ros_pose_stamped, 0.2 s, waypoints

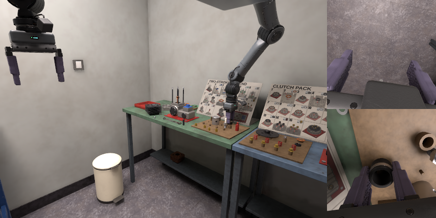R 205 -512 32, 0 0 -100, 1 100 0, 36. L 325 458 361, 0 0 -100, 0 -100 0, 94. Base. Camera -284 555 403, 70 -67 -25, -69 -72 -1
right_pose: {position: {x: 0.2050, y: -0.5118, z: 0.0321}, orientation: {x: 0.003, y: 1.000, z: 0.000, w: 0.000}}
right_gripper: {position: 0.0358}
left_pose: {position: {x: 0.3249, y: 0.4578, z: 0.3612}, orientation: {x: 1.000, y: 0.000, z: 0.000, w: 0.000}}
left_gripper: {position: 0.0940}
base: {forward: 0.0000, left: 0.0000, turn_left: 0.000}

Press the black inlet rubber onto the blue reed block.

right_pose: {position: {x: 0.2046, y: -0.5106, z: 0.0322}, orientation: {x: 0.004, y: 1.000, z: -0.001, w: 0.000}}
right_gripper: {position: 0.0262}
base: {forward: 0.0000, left: -0.0001, turn_left: 0.000}
